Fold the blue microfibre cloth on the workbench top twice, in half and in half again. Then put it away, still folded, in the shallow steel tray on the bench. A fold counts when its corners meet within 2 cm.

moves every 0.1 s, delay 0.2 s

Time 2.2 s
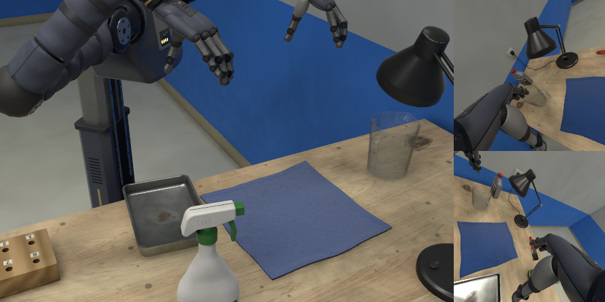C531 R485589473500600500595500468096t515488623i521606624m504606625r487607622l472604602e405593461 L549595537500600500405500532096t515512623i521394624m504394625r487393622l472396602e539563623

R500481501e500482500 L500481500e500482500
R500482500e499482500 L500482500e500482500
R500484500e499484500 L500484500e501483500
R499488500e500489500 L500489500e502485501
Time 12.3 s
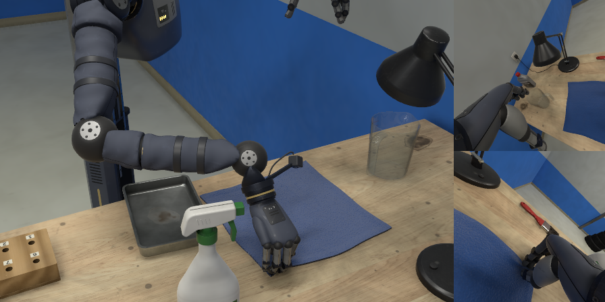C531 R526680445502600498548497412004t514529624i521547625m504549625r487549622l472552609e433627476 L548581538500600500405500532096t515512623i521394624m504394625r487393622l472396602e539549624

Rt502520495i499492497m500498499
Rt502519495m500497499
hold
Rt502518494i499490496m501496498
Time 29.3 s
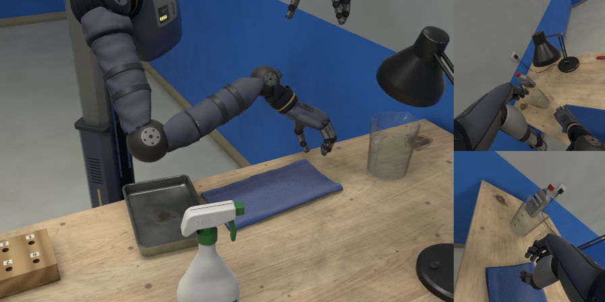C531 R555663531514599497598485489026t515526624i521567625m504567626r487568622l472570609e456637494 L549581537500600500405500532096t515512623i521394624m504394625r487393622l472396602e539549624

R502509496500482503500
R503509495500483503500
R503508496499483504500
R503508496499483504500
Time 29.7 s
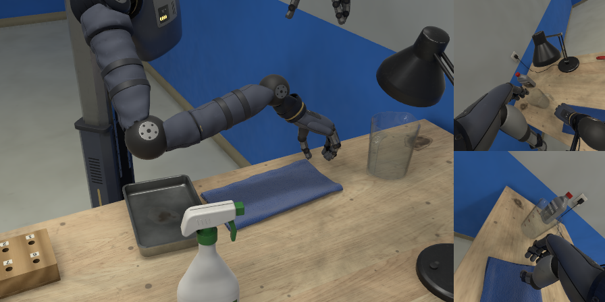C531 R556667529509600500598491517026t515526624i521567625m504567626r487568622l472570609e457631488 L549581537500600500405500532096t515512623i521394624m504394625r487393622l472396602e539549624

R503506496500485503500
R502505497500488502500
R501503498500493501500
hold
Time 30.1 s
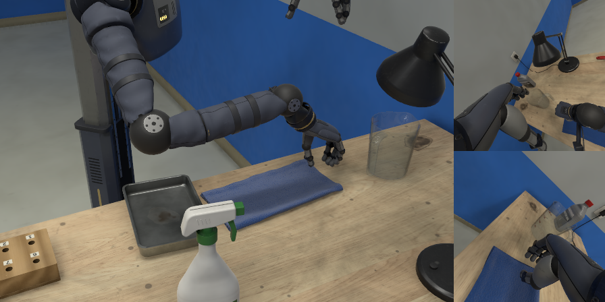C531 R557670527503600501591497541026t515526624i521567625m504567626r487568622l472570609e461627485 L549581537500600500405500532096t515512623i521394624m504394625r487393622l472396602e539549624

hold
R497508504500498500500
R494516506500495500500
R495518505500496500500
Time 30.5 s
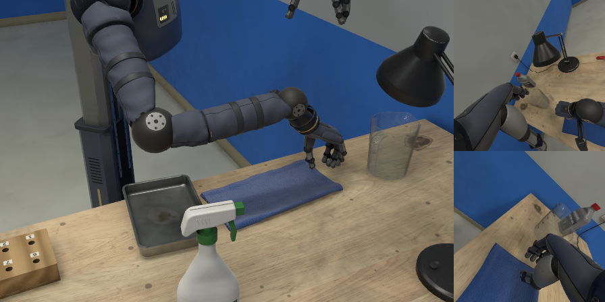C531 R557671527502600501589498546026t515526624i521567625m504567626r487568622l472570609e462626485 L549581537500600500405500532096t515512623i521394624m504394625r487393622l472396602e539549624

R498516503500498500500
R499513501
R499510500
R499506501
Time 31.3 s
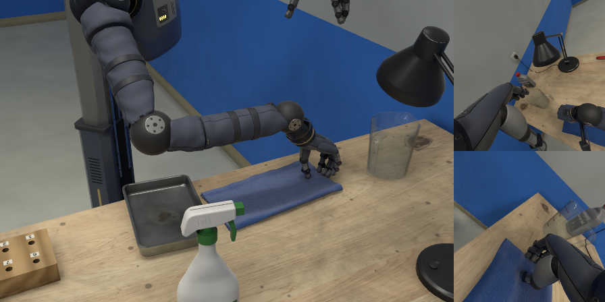C531 R555680529502600501586497551026t514526624i521567625m504567625r487568622l472570609e460628487 L548581537500600500405500532096t515512623i521394624m504394625r487393622l472396602e539549624

Ri500495500r500495500l500495500
Ri500495500m500495500r500495500l500495500
Rt500505500i500495500m500494500r500495500l500495500
Rt500505500i500495500m500494500r500495500l500495500
Rt500501500i500495500m500494500r500495500l500495500
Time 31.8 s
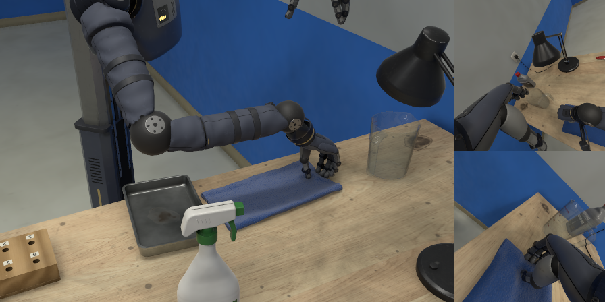C531 R555680529502600501586498551020t515527624i521563625m504563625r487563622l472566609e461628487 L548581537500600500405500532096t515512623i521394624m504394625r487393622l472396602e539549624

Ri500494500m500494500r500494500l500495500
Ri500494500m500494500r500494500l500495500
Ri500494500m500494500r500494500l501495500
Ri500493499m500494499r500494500l501495500
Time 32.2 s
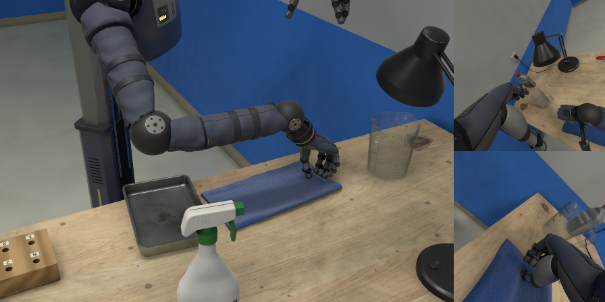C531 R555680529502600501586498551014t514528625i521557626m504556626r487557622l472559609e461628487 L548581537500600500405500532096t515512623i521394624m504394625r487393622l472396602e539549624

Ri500493499m500494500r500494500l500495500
Rt501507499i500497499m500498499l500494500
Rt502515497i499494498m501497498
Rt502522494i499492497m501495497
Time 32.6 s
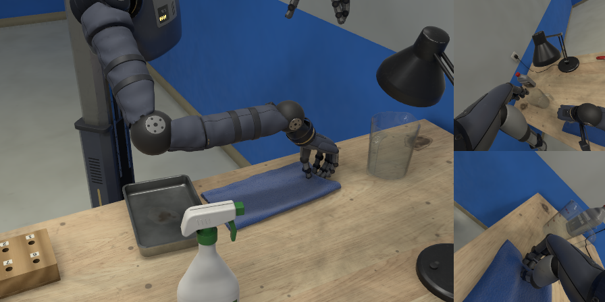C531 R556680529502600501586497551008t514527625i521551626m504549626r487550622l472553609e461628487 L548581537500600500405500532096t515512623i521394624m504394625r487393622l472396602e539549624

Rt503522493i499492496
hold
Rt503520494i499491496m500494497
hold
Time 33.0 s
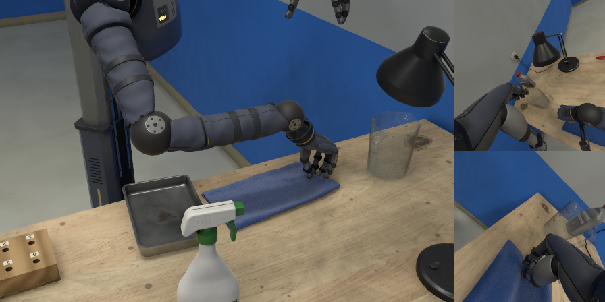C531 R555680529502600501586498551003t514531624i521549625m504549626r487548622l472549609e461628487 L548581537500600500405500532096t515512623i521394624m504394625r487393622l472396602e539549624

hold
R497496497502500497500i500489496m501493497
R493487495503500495500
R490480493504500494500t503519494e482493484
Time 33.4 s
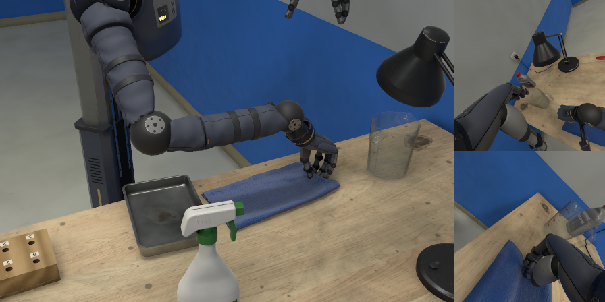C531 R555679529503600501586497551002t514532624i520550625m503549626r487548622l472549609e460629487 L548581537500600500405500532096t515512623i521394624m504394625r487393622l472396602e539549624

R489477494504500493500
R493485497t502520494i498489496
R498495499501500499500
Ri498488495
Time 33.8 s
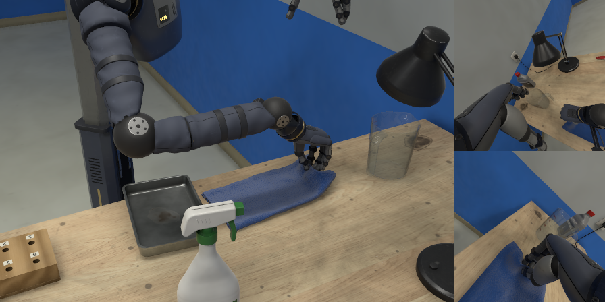C531 R551671526512599506585486551001t515533624i522549625m503549626r487548622l472549609e453626481 L549581537500600500405500532096t515512623i521394624m504394625r487393622l472396602e539549624

hold
hold
hold
hold
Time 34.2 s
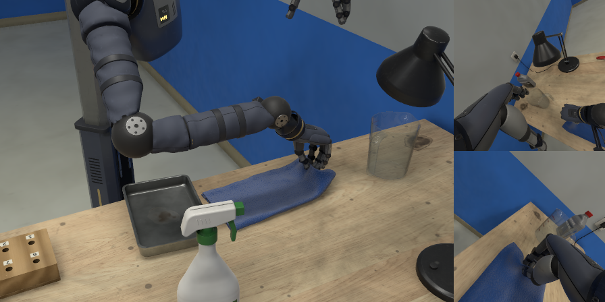C531 R552671526512599507585486551001t514534625i519550625m503549627r487548622l472549609e452626480 L549581537500600500405500532096t515512623i521394624m504394625r487393622l472396602e539549624

hold
R500500501
hold
hold
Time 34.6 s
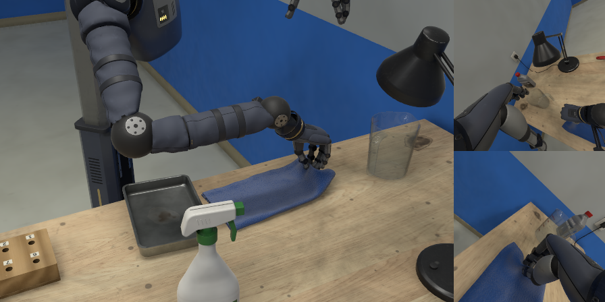C531 R551671526512599507585486551001t514534625i519550625m503549627r487548622l472549609e452626480 L549581537500600500405500532096t515512623i521394624m504394625r487393622l472396602e539549624

hold
R491492495501500498500
R482484489502500497500
R473481483503501495500
R467482479503501494500
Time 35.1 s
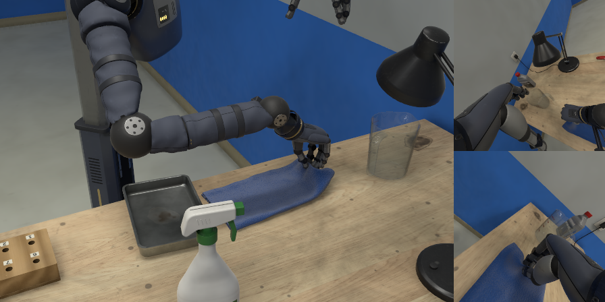C531 R550670526513599508585484551001t514534625i519550625m503549627r487548622l472549609e450625479 L549581537500600500405500532096t515512623i521394624m504394625r487393622l472396602e539549624

R462489477504501493500
R459497476505501493500
R458502475505501493500
R460505476505501493500
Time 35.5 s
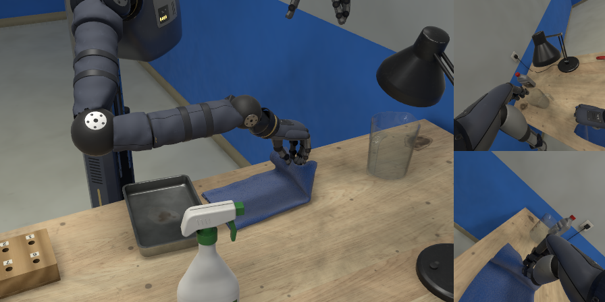C531 R536662517523597512584474548001t514534624i519550625m503549627r487548622l472549609e432618470 L549581537500600500405500532096t515512623i521394624m504394625r487393622l472396602e539549624

R465512479504501494500
R471517481503501495500e470490502
R474519483502501496500e469508511
R474519483502500497500e468516517
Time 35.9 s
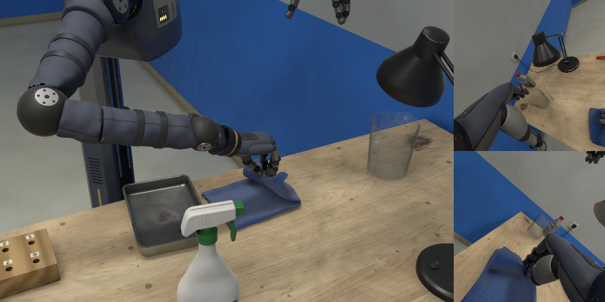C531 R519665507533593518581462545001t513534624i519550625m503550627r487548622l472549609e413604465 L548581537500600500405500532096t515512623i521394624m504394625r487393622l472396602e539549624

R475518485501500498500e472515517
R480514488e479510513
R487509492
R495504497
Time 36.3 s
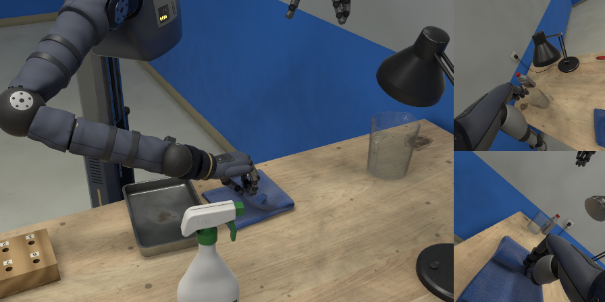C531 R508672500538590520579457543000t513535624i519550625m503550627r487548622l472549609e400609471 L549581537500600500405500532096t515512623i521394624m504394625r487393622l472396602e539549624

hold
hold
R499500500
hold
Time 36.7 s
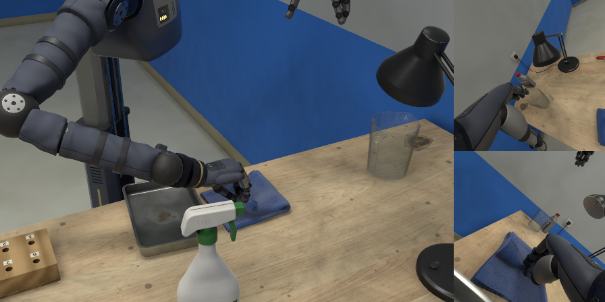C531 R505675498538590520579457543000t513535624i519550625m503550627r487548622l472549609e397610473 L549581537500600500405500532096t515512623i521394624m504394625r487393622l472396602e539549624

hold
hold
Rt503515495i501491497m501496497r500503500l499503501
Rt502501499i502506501m501509500r499511501l498512501
Rt501488500i502519501m501521499r499522502l499525501
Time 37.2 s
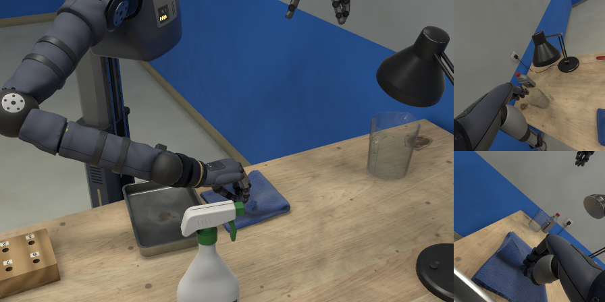C531 R505675498538590520579457543000t513535624i519550625m503550627r487548622l472549609e396610473 L549581537500600500405500532096t515512623i521394624m504394625r487393622l472396602e539549624

Rt501484500i501523501m501523499r500523501l501525499
Rt500484500i500521499r501514499
Rt500492500i500512498m500508499r501508498
Ri500504499r500504499
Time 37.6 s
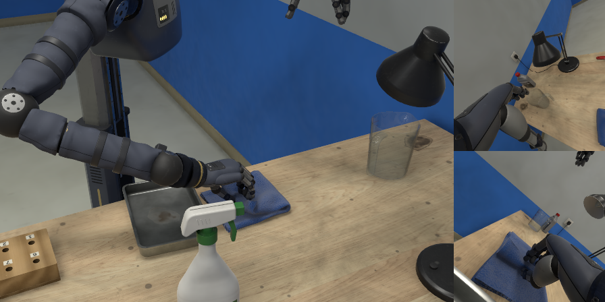C531 R505675498538590520579457543025t515526624i521564627m504568626r487567624l471571611e396610473 L549581537500600500405500532096t515512623i521394624m504394625r487393622l472396602e539549624

hold
hold
hold
hold
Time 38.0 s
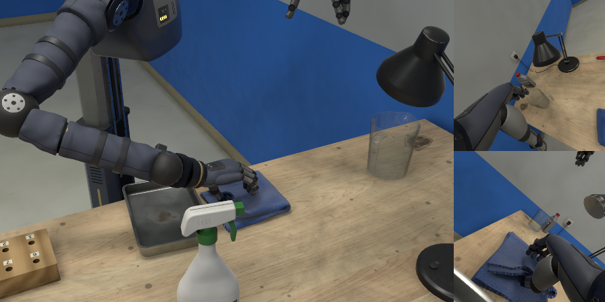C531 R505675498538590520579457543043t515518624i521575626m504575625r487575622l472577609e396610473 L549581537500600500405500532096t515512623i521394624m504394625r487393622l472396602e539549624

R500502501t500506500i500494500m500496500r500494500l500495500
R500503501
R500502500t500506500i500494500m500496500r500494500l500495500
R500501500t500505500i500494500m500496500r500494500l500495500
Rt500504500i500494500m500496500r500494500l500495500
Rt500504500i500494500m500496500r500494500l500495500
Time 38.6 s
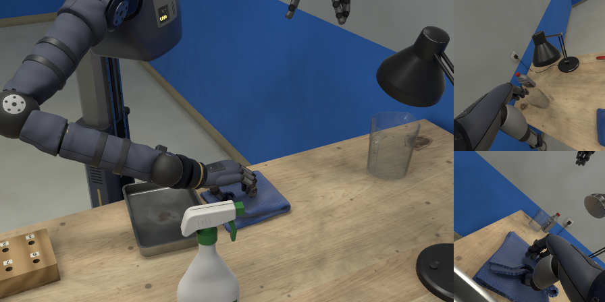C531 R505676498538590520580457543032t515523624i521570626m504572625r487570622l472573609e397611473 L549581537500600500405500532096t515512623i521394624m504394625r487393622l472396602e539549624

Rt500504500i500494500m500496500r500494500l500495500
Rt500504500i500494500m500496501r500494500l500495500
Rt500504500i500494500m500496501r500494500l500495500
Rt500505500i500494500m500495500r500494499l500495500
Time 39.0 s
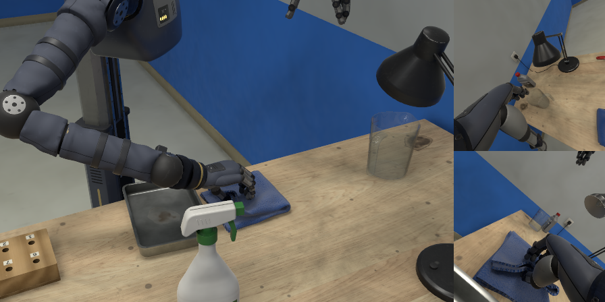C531 R505676498538590520580457543022t515528624i521562626m504567625r487562622l472566609e397611473 L549581537500600500405500532096t515512623i521394624m504394625r487393622l472396602e539549624

R500500500t500505500i500494500m500494500r500494499l500495500
Rt500505500i500493500m500494500r500494500l501495500
Rt500505500i500493499m500494500r500495500l501495500
Rt500506499i500493498m500494499r500495500l500495500
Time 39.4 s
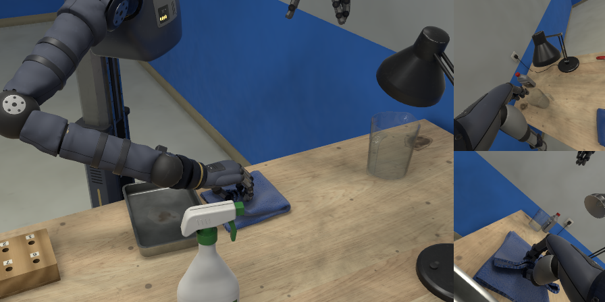C531 R505676498538590520580457543010t515533625i521555626m504561626r487555621l472560609e397611473 L549581537500600500405500532096t515512623i521394624m504394625r487393622l472396602e539549624

Rt500507499m500494499r500496500l500495500
Rt500503499i500497499m500494500l500495500
Rm500495500l500495500
Rm500494499
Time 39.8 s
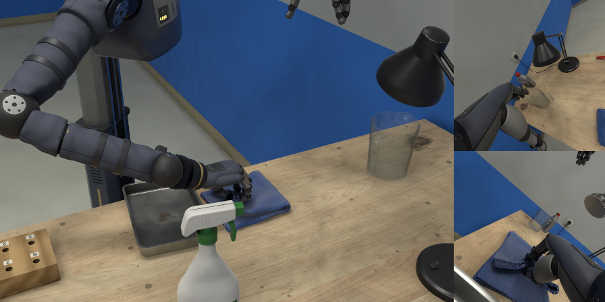C531 R505676498538590520580457543004t515534625i522552626m504554625r487548622l472554609e397611473 L549581537500600500405500532096t515512623i521394624m504394625r487393622l472396602e539549624

Rt500509498i499495499m500498499
R499499500t501516496i499492497m500498498
R496497497500501500500t502522493i498489496m500496497
R492496495500502500500t502523492i499489496
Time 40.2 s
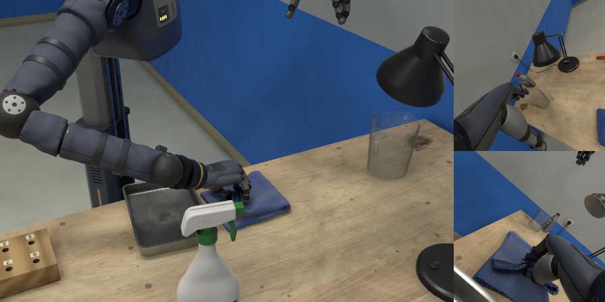C531 R505676498538590520580457543003t515533625i522552626m504550626r487547622l472549609e397611473 L549581537500600500405500532096t515512623i521394624m504394625r487393622l472396602e539549624

R491499495m501494497
R492503496
R496503498
Ri498488495
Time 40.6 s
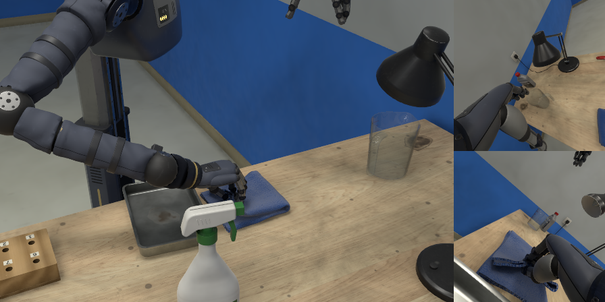C531 R502675496538590519580457542001t515535625i522551626m503551626r487547622l472549609e394609474 L549581537500600500405500532096t515512623i521394624m504394625r487393622l472396602e539549624

hold
hold
R500500500i497489496m500495498l500501500
Rt500511496i498498499m500503499r500508501l499507501
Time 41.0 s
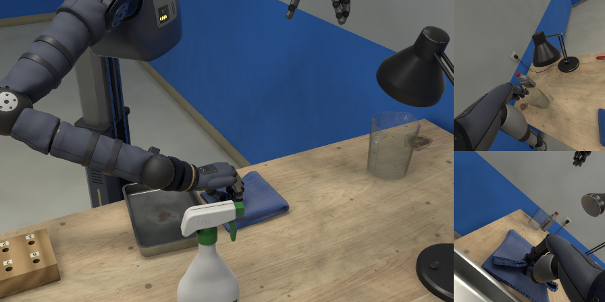C531 R501676495538590519580457542001t516535625i523551626m504551626r487547622l472549609e393610475 L549581537500600500405500532096t515512623i521394624m504394625r487393622l472396602e539549624

Rt500494499i499513501m500512500r498521502l498519501
Rt500484499i500522500m500525501r500525500l500526500
R500500500t500481500i500521499m500520500r501517499l501519499
Ri500514498r502508498l502510499
Rt500495500i500505499r501505499l501505499
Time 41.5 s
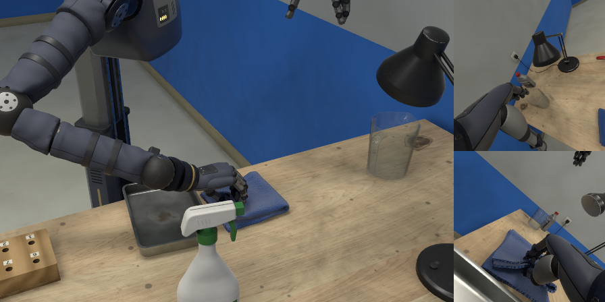C531 R501676495538590519580457542017t515531624i521562627m504563626r486565623l470566611e393610475 L549581537500600500405500532096t515512623i521394624m504394625r487393622l472396602e539549624

hold
hold
hold
hold
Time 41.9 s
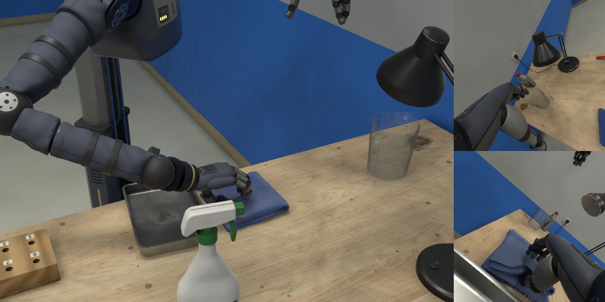C531 R501676495538590519580457542042t515519624i521575625m504575625r488575621l472578609e393610475 L549581537500600500405500532096t515512623i521394624m504394625r487393622l472396602e539549624

Rt500499500
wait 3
Rt500504500i500495500m500495500r500495500l500494500
hold
Rt500504500i500495500m500495500r500495500l500494500
Rt500504500i500495500m500495500r500495500l500494500
Rt500504500i500495500m500495500r500495500l500495500
Rt500504500i500495500m500495500r500495500l500495500
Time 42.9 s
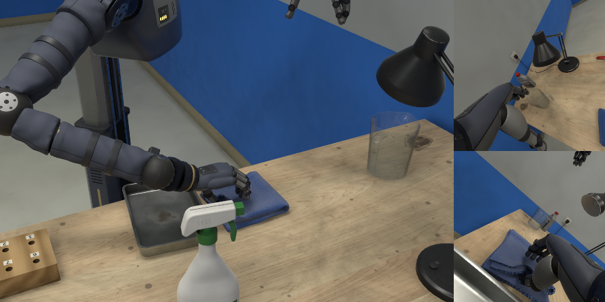C531 R501676495538590519580457542034t515522624i521571625m504570625r488571621l472572609e393610475 L549581537500600500405500532096t515512623i521394624m504394625r487393622l472396602e539549624

Rt500504500i500495500m500495500r500495500l500495500
Rt500504500i500495500m500495500r500495500l501495500
Rt500504500i500495500m500495500r500495500l501495500
Rt500504500i500495500m500495500r500495500l500495500
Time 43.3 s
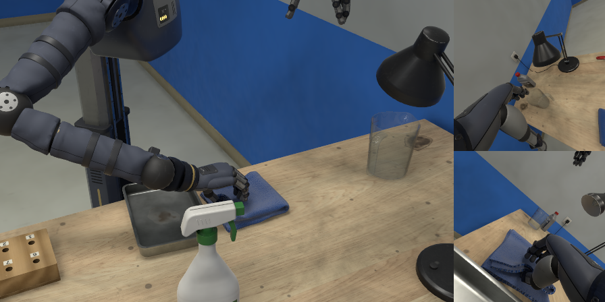C531 R501676495538590519580457542023t515526624i521564625m504564625r488565621l472566609e393610475 L549581537500600500405500532096t515512623i521394624m504394625r487393622l472396602e539549624

Rt500504500i500495500m500495500r500495500l500495500
Rt500505500i500495500m500495500r500495500l500495500
Rt500505500i500495500m500495500r500495500l500495500
Rt500505500i500495500m500495500r500495500l500495500
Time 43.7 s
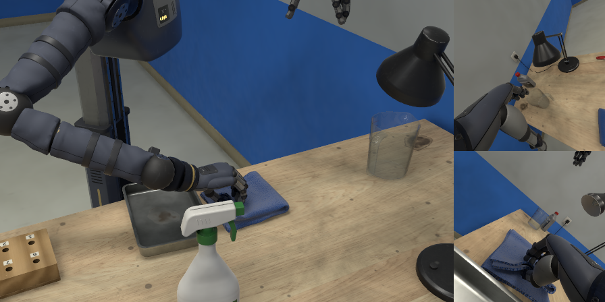C531 R501676495538590519580457542012t515531624i521558625m504558625r488559621l472559609e393610475 L549581537500600500405500532096t515512623i521394624m504394625r487393622l472396602e539549624

Rt500505500i500494500m500495500r500495500l500495500
Rt500506500i500494499m500494500r500495500l500495500
Rt500507499i500493498m500494499r500495500l500496500
Rt500508498m500497498r500496500
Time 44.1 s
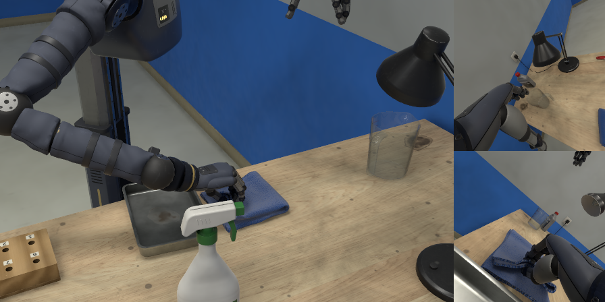C531 R501676495538590519580457542004t515534625i521554626m504553626r488552622l472553609e393610475 L549581537500600500405500532096t515512623i521394624m504394625r487393622l472396602e539549624

Rt501515495i499491497m500495497
Rt502522492i498488495m501494496
Rt502523492i498487495m501493497
hold
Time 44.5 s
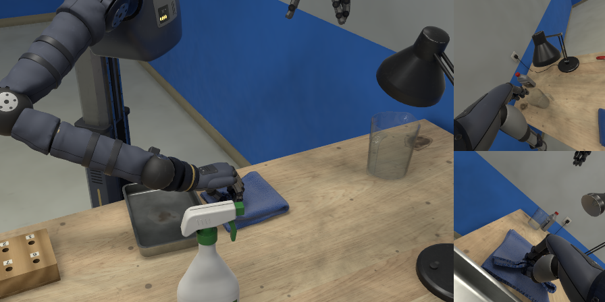C531 R501676495538590519580457542002t515535626i522552626m504551626r488547622l472549609e393610475 L549581537500600500405500532096t515512623i521394624m504394625r487393622l472396602e539549624

hold
R496496499500503500500
R492494498500506500500
R491498498
R492503498500502500500m500492496
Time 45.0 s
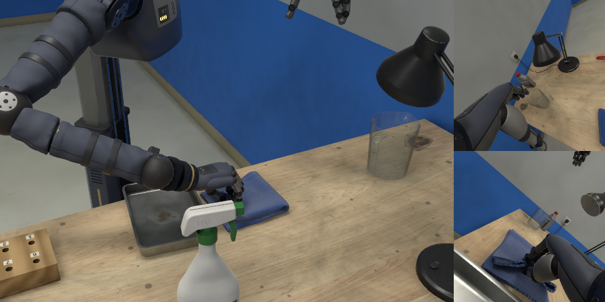C531 R500675495538590519581457540001t515535625i523551626m504551627r488547622l472549609e392609475 L549581537500600500405500532096t515512623i521394624m504394625r487393622l472396602e539549624

R495504499
hold
hold
Rt502523492
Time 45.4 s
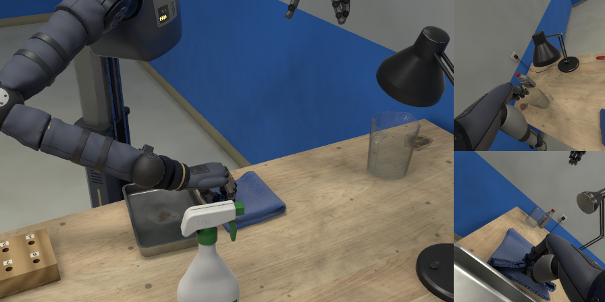C531 R497676494539590517583457536001t515535625i523551626m503551626r488547622l472549609e388609477 L548581537500600500405500532096t515512623i521394624m504394625r487393622l472396602e539549624

Ri497488495m501493496
Rt501514495i498496498m501500498r499507501l499506501
Rt500496499i499512501m501514500r499517501l498516502
Rt500484499i500520500m501521500r499528502l499523501
Rt500481499i499523499m500517499r500519500l501521499
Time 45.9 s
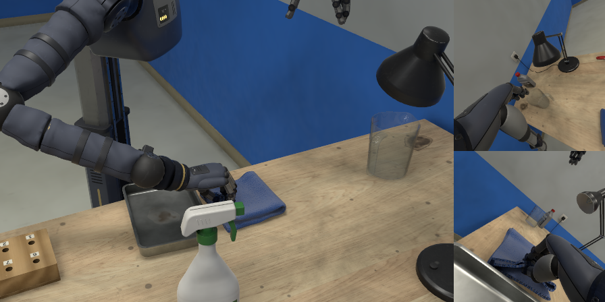C531 R497676494539590517583457536001t515535625i522552626m503552626r487548622l472550609e388609477 L549581537500600500405500532096t515512623i521394624m504394625r487393622l472396602e539549624

Rt500485500i499516499m500513499r501509498l502513498
Rt500494500i499506499r501504498l502507499
Rt500499500m500503500
hold
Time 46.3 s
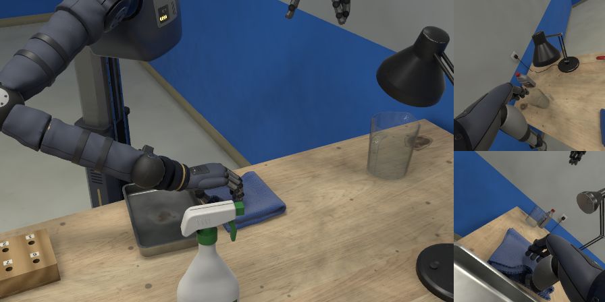C531 R497676494539590517583457536039t515519624i521575626m504572625r487572622l472575610e388609477 L549581537500600500405500532096t515512623i521394624m504394625r487393622l472396602e539549624

hold
hold
R500500500
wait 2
R496490498499500501500t500492500i500509500m500509500r500509500l500508500
R493480495499500502500t500483500i500517500m500517500r500516500l500512499e497471488
R493477496497500506500t500477500i500522500m500522500r500520501l500516497e507453478
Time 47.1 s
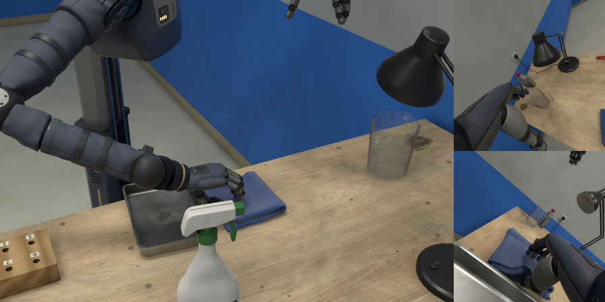C531 R497676494539590517583457536042t515518624i521575625m504575625r487576622l473578610e388609477 L549581537500600500405500532096t515512623i521394624m504394625r487393622l472396602e539549624

R497478498495500510500m500516500r500516500l500511497e520442472
R503484503495499511500l500508497e530451475
R508492511497498509500i500502500l500505498e531465480
R509494513497498508500e527479487
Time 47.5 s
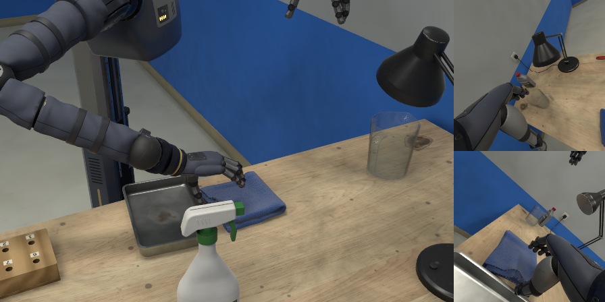C531 R494666492531594512586466538086t515496624i521597625m504597625r487596622l472595607e391590468 L548581537500600500405500532096t515512623i521394624m504394625r487393622l472396602e539549624

R509496513496498508500e527486490
R511498514496498508500
R513501517496497508500
R514502519496497508500
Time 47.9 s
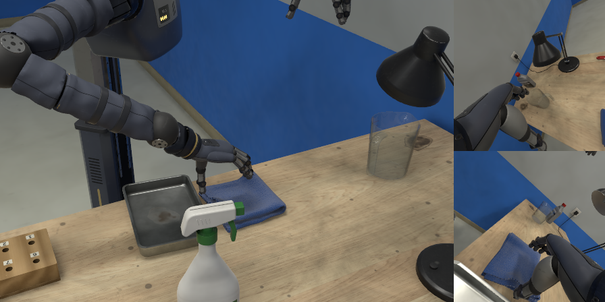C531 R497664497518598508588480543090t515494624i521599625m504599625r487599622l472599605e404579462 L549581537500600500405500532096t515512623i521394624m504394625r487393622l472396602e539549624

R515502520496497508500e554476496
R512501516497498506500e547479500
R506500508498499503500e522491501
hold
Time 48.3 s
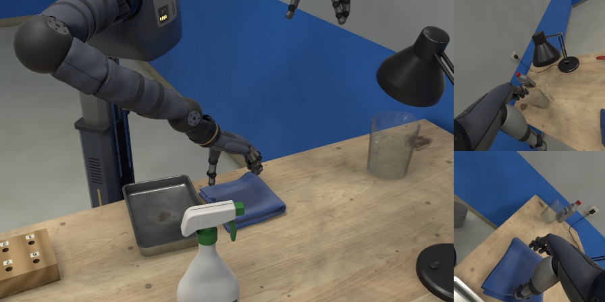C531 R503665505505600502587494548090t515494624i521599625m504599625r487599622l473599605e426569458 L549581537500600500405500532096t515512623i521394624m504394625r487393622l472396602e539549624

hold
hold
hold
hold
